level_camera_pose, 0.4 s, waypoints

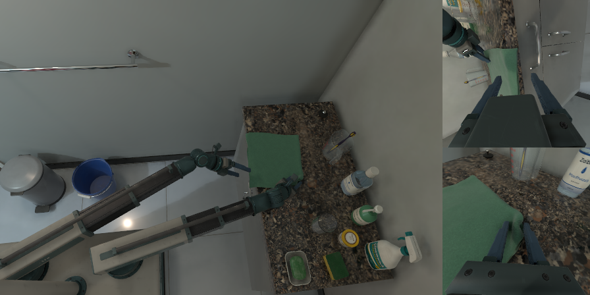R 431 1185 429, 61 59 53, 65 0 -76, 32. L 184 1181 459, 82 57 -2, -57 82 -1, 66. Camera 2075, 7 90 44, 100 -7 0
R608796357561559553565500424032 L546795365582557498443582499066

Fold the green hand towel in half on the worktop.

R608797357561559553565500424023
